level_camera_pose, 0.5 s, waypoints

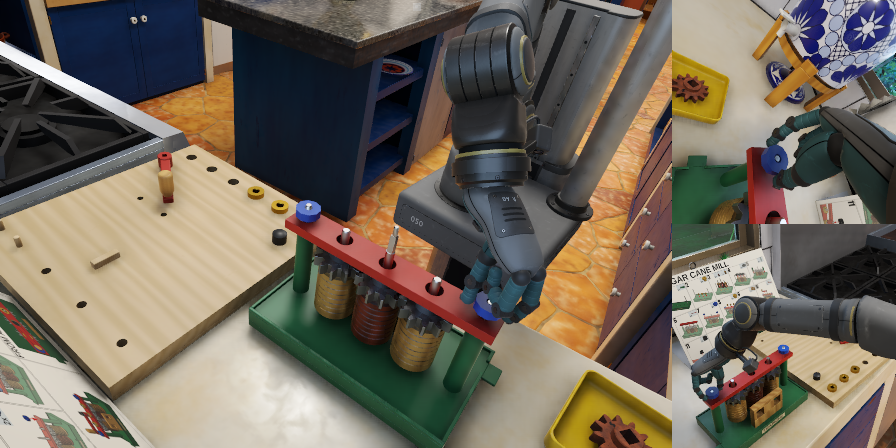R 183 307 296, 0 100 0, 23 0 -97, 8, tips -1 24 105, 27 52 105, 5 38 59. Base. Camera 471, 7 61 79, 99 -11 0
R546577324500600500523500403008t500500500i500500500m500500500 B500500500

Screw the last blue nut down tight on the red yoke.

R546577324500600500523500403000t512509498i491490497
